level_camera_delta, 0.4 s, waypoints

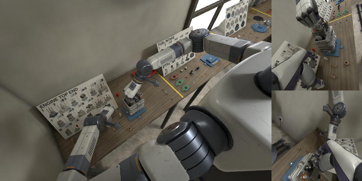R -18 721 392, 0 100 0, -70 0 -71, 0, tips 14 35 123, 17 57 125, 7 44 63, -10 41 57, -21 41 52. L -152 781 296, 0 100 0, -22 0 -98, 81, tips 15 2 124, 24 -95 125, 6 -95 125, -10 -40 66, -21 -39 59. Base. Camera 950, 0 84 54, 100 0 0

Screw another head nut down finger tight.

R501500500500572501499t504515495i502484494m500501499r499502498l500501499 L500500500500500500501t500500500m500500500r500500499l501501500 B500500500
